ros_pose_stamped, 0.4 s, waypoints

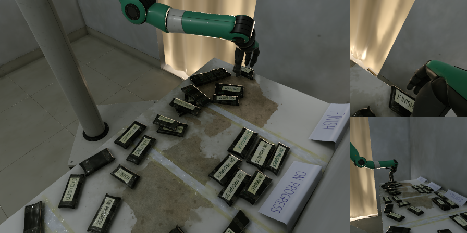R 667 -136 27, 0 1 -100, 68 74 0, 72, tips 21 12 153, 30 104 155, 6 105 155. Camera 363 -977 654, 0 69 -73, 100 -6 -6
pose: {position: {x: 0.6667, y: -0.1357, z: 0.0271}, orientation: {x: -0.363, y: -0.932, z: -0.002, w: 0.002}}
gripper: {position: 0.0722}
thumb: {thumb_x: 0.0212, thumb_y: 0.0119, thumb_z: 0.1533}
index: {index_x: 0.0298, index_y: 0.1042, index_z: 0.1549}
middle: {middle_x: 0.0058, middle_y: 0.1048, middle_z: 0.1545}

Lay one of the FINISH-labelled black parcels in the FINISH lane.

pose: {position: {x: 0.6668, y: -0.1357, z: 0.0179}, orientation: {x: -0.363, y: -0.932, z: -0.003, w: 0.000}}
gripper: {position: 0.0683}
thumb: {thumb_x: 0.0217, thumb_y: 0.0133, thumb_z: 0.1533}
index: {index_x: 0.0298, index_y: 0.1019, index_z: 0.1549}
middle: {middle_x: 0.0058, middle_y: 0.1028, middle_z: 0.1545}
